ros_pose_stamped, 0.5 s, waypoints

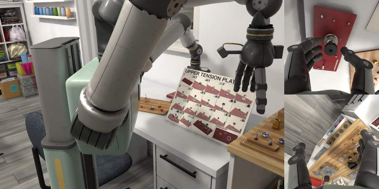R 467 -131 376, 0 0 -100, 0 100 0, 126, tips 0 -75 145, 23 74 147, 0 74 147, -23 74 147. L 391 726 96, 0 0 -100, -60 -80 0, 44, tips 0 31 145, 23 -29 146, 0 -31 147, -23 -29 146. Base. Camera 260 -788 629, -12 93 -35, 99 11 -4
right_pose: {position: {x: 0.4669, y: -0.1308, z: 0.3764}, orientation: {x: 0.000, y: -1.000, z: 0.001, w: 0.001}}
right_gripper: {position: 0.1261}
right_thumb: {thumb_x: 0.0000, thumb_y: -0.0753, thumb_z: 0.1451}
right_index: {index_x: 0.0230, index_y: 0.0736, index_z: 0.1467}
right_middle: {middle_x: 0.0000, middle_y: 0.0736, middle_z: 0.1467}
right_ring: {ring_x: -0.0230, ring_y: 0.0736, ring_z: 0.1467}
left_pose: {position: {x: 0.3911, y: 0.7260, z: 0.0960}, orientation: {x: 0.949, y: -0.315, z: -0.002, w: 0.001}}
left_gripper: {position: 0.0442}
left_thumb: {thumb_x: 0.0000, thumb_y: 0.0312, thumb_z: 0.1448}
left_index: {index_x: 0.0230, index_y: -0.0289, index_z: 0.1464}
left_middle: {middle_x: 0.0000, middle_y: -0.0307, middle_z: 0.1470}
left_ring: {ring_x: -0.0230, ring_y: -0.0288, ring_z: 0.1464}
base: {forward: 0.0000, left: 0.0000, turn_left: 0.000}

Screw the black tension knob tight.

right_pose: {position: {x: 0.4670, y: -0.1307, z: 0.3763}, orientation: {x: 0.000, y: -1.000, z: 0.001, w: 0.000}}
left_pose: {position: {x: 0.3924, y: 0.7260, z: 0.0958}, orientation: {x: 0.998, y: -0.069, z: 0.001, w: 0.001}}
left_gripper: {position: 0.0435}
left_thumb: {thumb_x: 0.0000, thumb_y: 0.0316, thumb_z: 0.1445}
left_index: {index_x: 0.0230, index_y: -0.0295, index_z: 0.1465}
left_middle: {middle_x: 0.0000, middle_y: -0.0302, middle_z: 0.1470}
left_ring: {ring_x: -0.0230, ring_y: -0.0295, ring_z: 0.1464}
